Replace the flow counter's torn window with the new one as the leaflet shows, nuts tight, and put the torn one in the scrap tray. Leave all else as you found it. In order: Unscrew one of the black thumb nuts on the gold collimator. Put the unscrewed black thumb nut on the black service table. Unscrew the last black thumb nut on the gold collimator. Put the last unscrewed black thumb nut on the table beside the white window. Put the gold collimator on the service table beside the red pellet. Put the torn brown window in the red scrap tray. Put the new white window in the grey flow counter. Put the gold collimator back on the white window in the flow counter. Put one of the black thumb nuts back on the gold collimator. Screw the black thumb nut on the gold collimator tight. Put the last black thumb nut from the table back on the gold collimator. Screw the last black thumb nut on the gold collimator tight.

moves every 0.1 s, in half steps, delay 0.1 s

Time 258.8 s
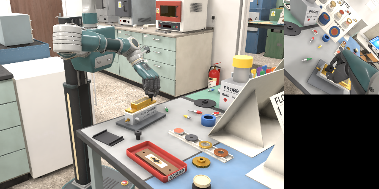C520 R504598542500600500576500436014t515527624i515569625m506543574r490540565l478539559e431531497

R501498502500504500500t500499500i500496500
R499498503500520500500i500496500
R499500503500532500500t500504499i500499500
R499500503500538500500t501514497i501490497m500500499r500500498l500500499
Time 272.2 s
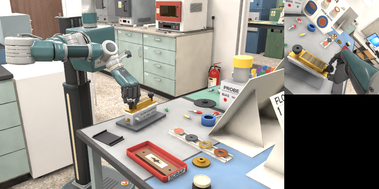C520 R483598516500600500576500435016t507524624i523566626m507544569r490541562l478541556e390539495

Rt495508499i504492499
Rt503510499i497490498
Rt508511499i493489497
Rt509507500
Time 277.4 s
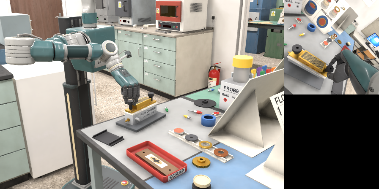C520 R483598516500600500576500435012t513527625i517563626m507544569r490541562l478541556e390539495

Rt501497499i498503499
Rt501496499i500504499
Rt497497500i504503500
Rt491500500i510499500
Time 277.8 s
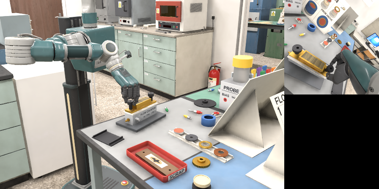C520 R483598516500600500576500435017t515523624i516566625m507544569r490541562l478541556e390539495

Rt486505500i514495500
Rt486508500i512492500
Rt493509500i505492500
Rt502510500i499491499
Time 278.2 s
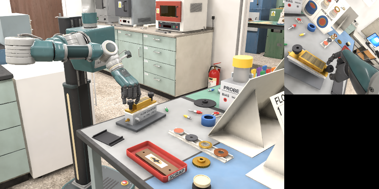C520 R483598516500600500576500435010t499528624i531561626m507544569r490541562l478541556e390539495

Rt508511499i494490497
Rt509507500i494492498
Rt509506500
Rt509505499i495493497
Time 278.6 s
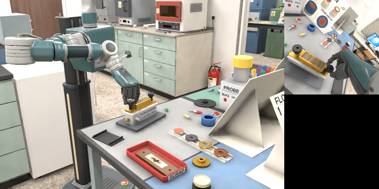C520 R483598516500600500576500435003t501533624i528558626m507544569r490541562l478541556e390539495

Rt510505499i495493497
Rt511506499i494493497
Rt511506498i493493497
Rt512507498i494493497
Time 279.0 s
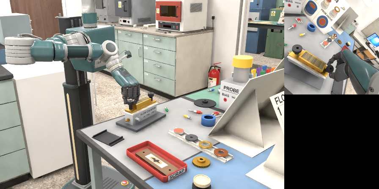C520 R483598516500600500576500435008t505529624i524560626m507544569r490541562l478541556e390539495

Rt511509497i494492496
Rt510510498i496491497
Rt504500500i496500500
Rt502498500i498502500
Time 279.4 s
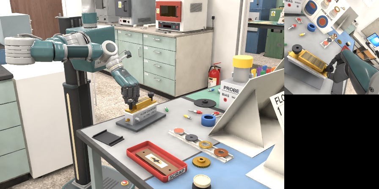C520 R483598516500600500576500435012t514527624i516563626m507544569r490541562l478541556e390539495

Rt501496499i499504499
Rt499497499i502503499
Rt493499500i508501500
Rt487503500i513496500
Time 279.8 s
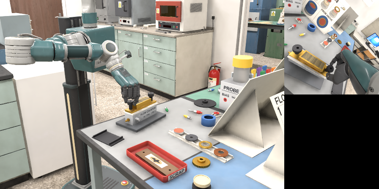C520 R483598516500600500576500435017t514523624i516567625m507544569r490541562l478541556e390539495

Rt486507500i514493500
Rt491508500i509492500
Rt499509500i501492499
Rt506510499i495490498
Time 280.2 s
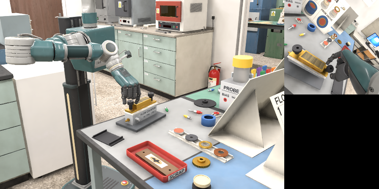C520 R483598516500600500576500435007t499530624i532560626m507544569r490541562l478541556e390539495

Rt508510499i493490497
Rt509506500i495493498
Ri495493498
Rt509505499i495493497
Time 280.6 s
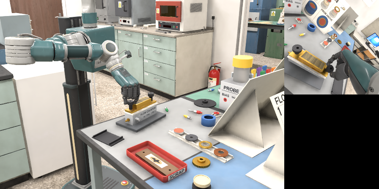C520 R483598516500600500576500435003t501532624i528557626m507544569r490541562l478541556e390539495

R499500503t510506498i494494497
Rt511506498i493493497
Rt512507498i494493497
Rt511508498i494492497
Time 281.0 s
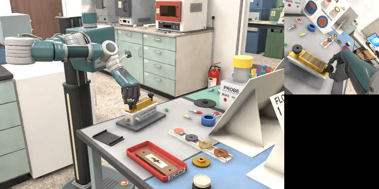C520 R483598516500600500576500435009t506528624i523561626m507544569r490541562l478541556e390539495

Rt510510498i495491497
Rt509510497
Rt504499500i498501500
Rt502496500i500504500
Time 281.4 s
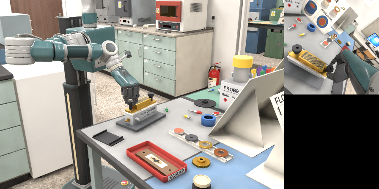C520 R483598516500600500576500435012t513527625i516563626m507544569r490541562l478541556e390539495

Rt500496500
Rt495498500i505502500
Rt489502500i511498500
Rt485506500i514494500
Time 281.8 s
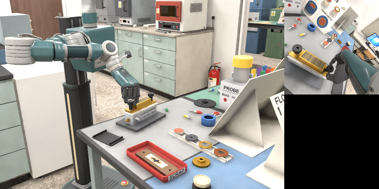C520 R483598516500600500576500435018t512523624i519567626m507544569r490541562l478541556e390539495

Rt487508499i511493499
Rt495508499i504492499
Rt503509499i497491498
Rt509510500i494489498
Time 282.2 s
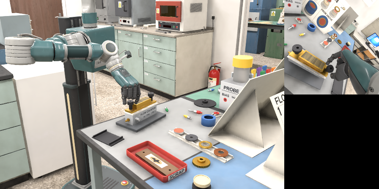C520 R483598516500600500576500435005t499531624i531558625m507544569r490541562l478541556e390539495

Rt509506500i494492498
Rt509506500i495493498
Rt509506499i495493497
Rt510505499i494494497
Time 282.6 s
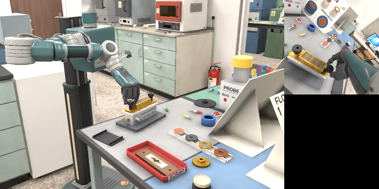C520 R483598516500600500576500435004t502532624i528557626m507544569r490541562l478541556e390539495

Rt511506499i494494497
Rt511506498i493493497
Rt512508498i494492497
Ri494491497
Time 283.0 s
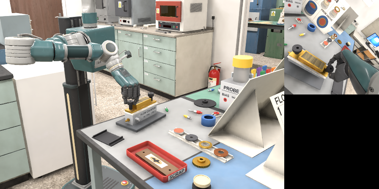C520 R483598516500600500576500435010t507528624i522562626m507544569r490541562l478541556e390539495

Rt510510498
Rt505500499i497500499
Rt502497499i499503499
Rt501496499i500504499
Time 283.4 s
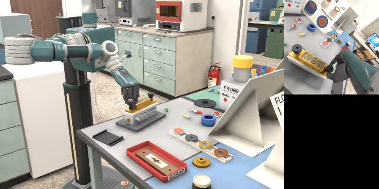C520 R483598516500600500576500435013t514526624i515564626m507544569r490541562l478541556e390539495

Rt498497500i503503500
Rt491500500i508500500
Rt486504500i513496500
Rt486508500i513493500
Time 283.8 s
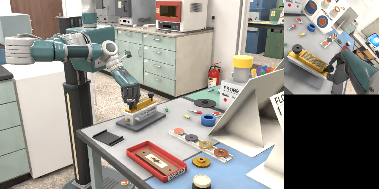C520 R483598516500600500576500435017t509523624i521567626m507544569r490541562l478541556e390539495

Rt492508500i507492500
Rt501509500i500491499
Rt507510500i495489498
Rt509510499i494490497
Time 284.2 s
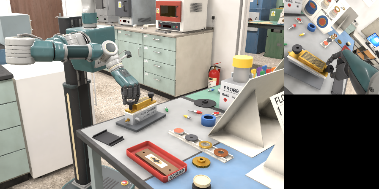C520 R483598516500600500576500435003t500532624i530557625m507544569r490541562l478541556e390539495

Rt509506500i495493498
Ri495493497
Rt509505499i494494497
Rt511505498i494494497
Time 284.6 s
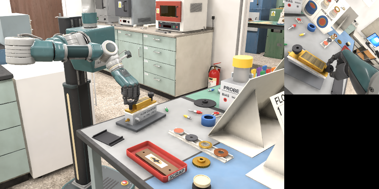C520 R483598516500600500576500435004t502532625i528558626m507544569r490541562l478541556e390539495

Rt511506498i493494497
Rt512507498i494493497
Rt511508498i494492497
Rt510510497i495491497
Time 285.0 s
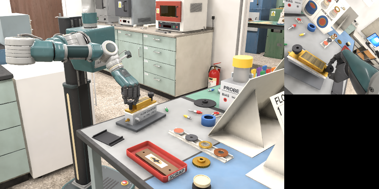C520 R483598516500600500576500435011t508527624i521562626m507544569r490541562l478541556e390539495

hold
Rt503499500i498501500
Rt501496500i499504500
Rt499496500i501504500
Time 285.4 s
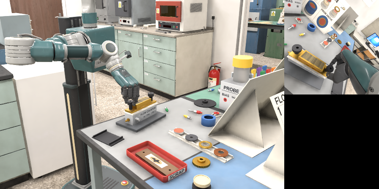C520 R483598516500600500576500435014t514526624i515564626m507544569r490541562l478541556e390539495

Rt494498500i506501500
Rt488502500i512498500
Rt485507500i514494500
Rt490508499i510492499
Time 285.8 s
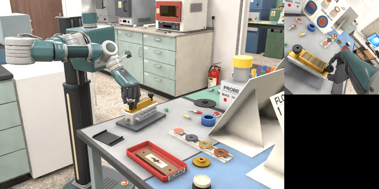C520 R483598516500600500576500435016t506524624i524566626m507544569r490541562l478541556e390539495

Rt498509500i503492499
Rt505510499i497490498
Rt508510499i494490497
Rt509506500i495492498
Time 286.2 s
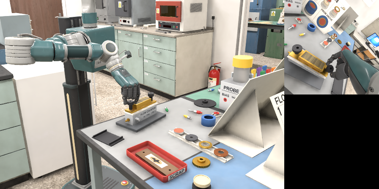C520 R483598516500600500576500435002t501533624i530557625m507544569r490541562l478541556e390539495

Ri495493498
Rt509505499i494493497
Rt510505499i494494497
Rt511506498i493494497
Rt511507498i493493497
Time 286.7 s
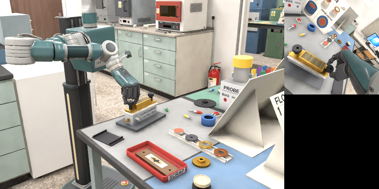C520 R483598516500600500576500435006t503530624i526559626m507544569r490541562l478541556e390539495

Rt512508498i494492497
Ri495491497
Rt509510497
Rt504500499i497500499
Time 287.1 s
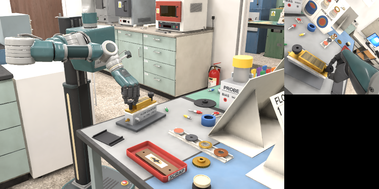C520 R483598516500600500576500435012t511527625i518563626m507544569r490541562l478541556e390539495

Rt502497499i499503499
Rt501496500i500504500
Rt497498500i504502500
Rt490501500i510499500
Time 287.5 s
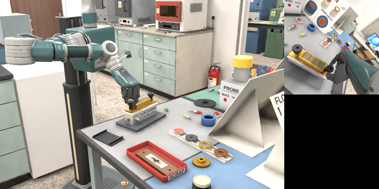C520 R483598516500600500576500435016t515524624i515566625m507544569r490541562l478541556e390539495

Rt485505500i513495500
Rt486507500i512493500
Rt494508500i506492500
Rt502509500i499491499
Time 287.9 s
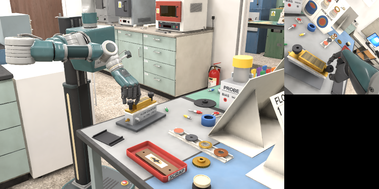C520 R483598516500600500576500435012t500527624i529562626m507544569r490541562l478541556e390539495

Rt508511499i494490497
Rt509507500
Rt509506500i495493498
Rt509505499
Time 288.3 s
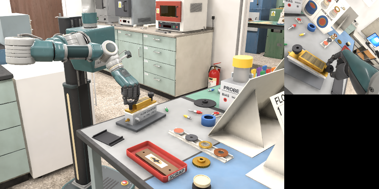C520 R483598516500600500576500435003t501533624i529557625m507544569r490541562l478541556e390539495

Rt509505499i494494498
Rt510505498i493494496
Rt511506498i493493496
Rt512508498i494493497
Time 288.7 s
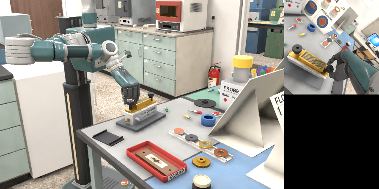C520 R483598516500600500576500435007t504530624i525560626m507544569r490541562l478541556e390539495

Rt511509498i495492497
Rt510510497i496491497
Rt505500500i496500500
Rt503498500i498502500
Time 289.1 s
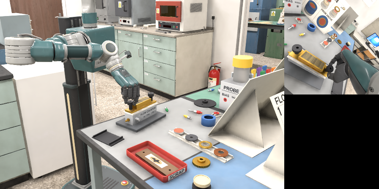C520 R483598516500600500576500435012t512527624i517563626m507544569r490541562l478541556e390539495

Rt501496500i499504500
Rt499497499i502503499
R499500503t493499499i507500499
Rt487503500i512496500
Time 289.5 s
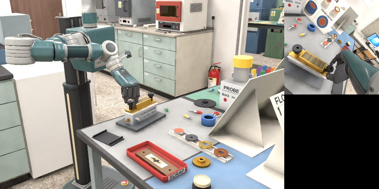C520 R483598516500600500576500435017t514524624i515566626m507544569r490541562l478541556e390539495

Rt486507500i514493500
Rt491508500i509493500
Rt499509500i502492499
Rt505510499i495490498
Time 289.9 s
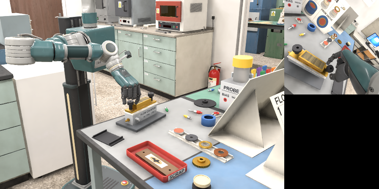C520 R483598516500600500576500435009t499528624i531561626m507544569r490541562l478541556e390539495

Rt508510499i493489497
Rt509506500i495493498
Ri495493498
Rt510505499i495494497
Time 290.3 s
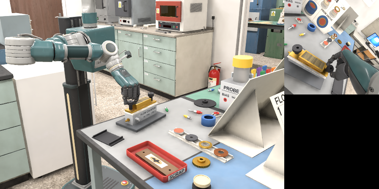C520 R483598516500600500576500435003t501533624i528557626m507544569r490541562l478541556e390539495

Rt510505499i494494497
Rt511506498i493493497
Rt511507498i493493497
Rt511508498i494492497
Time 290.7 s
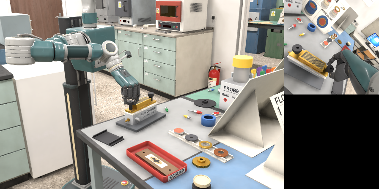C520 R483598516500600500576500435008t505529624i524560626m507544569r490541562l478541556e390539495

Rt510509498i495491497
Rt508510497
Rt503499499i498501499
Rt502496499i500504499
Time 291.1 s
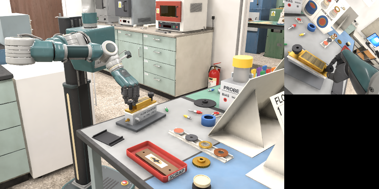C520 R483598516500600500576500435012t513526625i516563626m507544569r490541562l478541556e390539495

Rt500496500
Rt496498500i505502500
Rt489502500i511498500
Rt485506500i514494501
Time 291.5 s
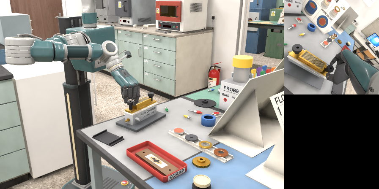C520 R483598516500600500576500435018t514522624i517567625m507544569r490541562l478541556e390539495

Rt487508500i511493500
Rt495508500i504492500
Rt503510499i497491498
Rt509511499i494489497
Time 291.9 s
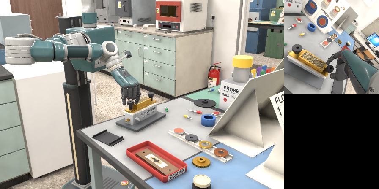C520 R483598516500600500576500435007t498530624i531560626m507544569r490541562l478541556e390539495

Rt509506500
Rt509505500i495493498
Ri494494498
Rt510505499i494494497
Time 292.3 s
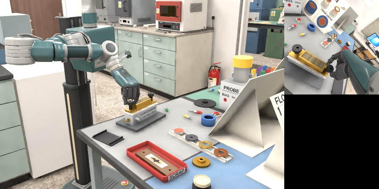C520 R483598516500600500576500435003t502533624i529557626m507544569r490541562l478541556e390539495

Rt511505499i494493497
Rt512506498i494493497
Rt512507498i494492497
Rt511509497i494492497
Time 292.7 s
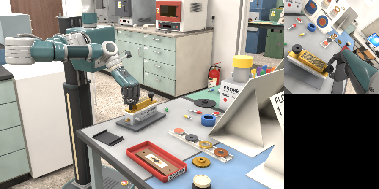C520 R483598516500600500576500435009t506529624i523561626m507544569r490541562l478541556e390539495

hold
Rt504500499i496500499
Rt502497500i498503500
Rt502496500i500504500
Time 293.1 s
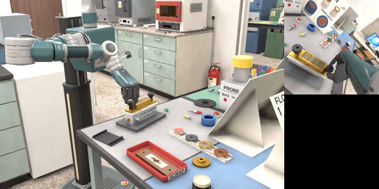C520 R483598516500600500576500435013t513526624i516563626m507544569r490541562l478541556e390539495

Rt498497500i503503500
Rt492500500i509500500
Rt486504500i513496500
Rt486507500i513493500
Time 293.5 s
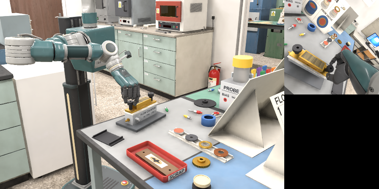C520 R483598516500600500576500435018t512523624i519567626m507544569r490541562l478541556e390539495

Rt492508500i507492500
Rt500509500i500491499
Rt507511499i495489497
Rt508510499i493490497
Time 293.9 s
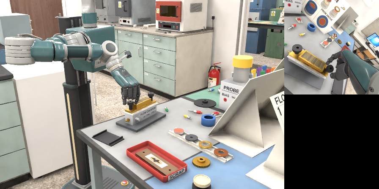C520 R483598516500600500576500435005t499531624i531558626m507544569r490541562l478541556e390539495

Rt509506500i495493498
Rt509505500i495493498
Rt510505499i495493497
Rt510505498i493493496
